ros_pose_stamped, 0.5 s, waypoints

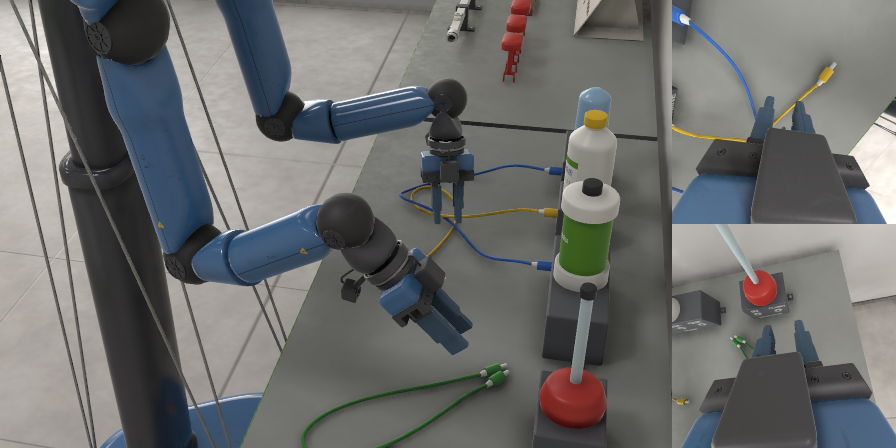R 558 -337 1055, 68 -1 -73, -1 -100 0, 30. L 474 172 906, 8 -26 -96, -97 -26 -1, 28. Base. Camera 663 -1331 1909, -22 80 -56, 97 24 -3
right_pose: {position: {x: 0.5578, y: -0.3373, z: 1.0553}, orientation: {x: 0.931, y: -0.005, z: 0.366, w: 0.003}}
right_gripper: {position: 0.0304}
left_pose: {position: {x: 0.4745, y: 0.1723, z: 0.9055}, orientation: {x: 0.786, y: -0.603, z: 0.110, w: 0.080}}
left_gripper: {position: 0.0284}
base: {forward: 0.0000, left: 0.0000, turn_left: 0.000}

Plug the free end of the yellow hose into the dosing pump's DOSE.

right_pose: {position: {x: 0.5579, y: -0.3372, z: 1.0552}, orientation: {x: 0.930, y: -0.005, z: 0.366, w: 0.003}}
left_pose: {position: {x: 0.4270, y: 0.1325, z: 0.8960}, orientation: {x: 0.666, y: -0.733, z: 0.093, w: 0.100}}
base: {forward: -0.0001, left: 0.0000, turn_left: 0.000}
